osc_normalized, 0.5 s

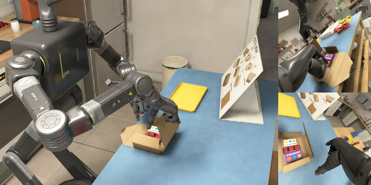R 508 -76 163, -4 0 -100, 76 64 -3, 71, tips 15 -12 123, 15 104 124, 6 44 75, -10 40 66, -21 39 60. L 348 47 71, 29 -33 -90, -60 67 -43, 0, tips 21 -44 81, 18 -47 124, 6 -44 74, -10 -40 66, -22 -38 59. Base. Camera 834 -1014 869, -36 79 -50, 92 39 -3

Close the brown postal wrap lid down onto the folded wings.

[0.217, 0.267, -0.140, -0.126, 0.130, -0.187, -0.48, 0.000, 0.000, 0.000, 0.000, 0.000, 0.000, 0.000, 0.000, 0.000, 0.000, 0.000, 0.000, 0.000, 0.000, 0.000, 0.007, -0.171, -0.289, 0.022, 0.015, 0.156, 1.00, 0.000, 0.000, 0.000, 0.000, 0.000, 0.000, 0.000, 0.000, 0.000, 0.000, 0.000, 0.000, 0.000, 0.000, 0.000, 0.000, 0.000, 0.000]
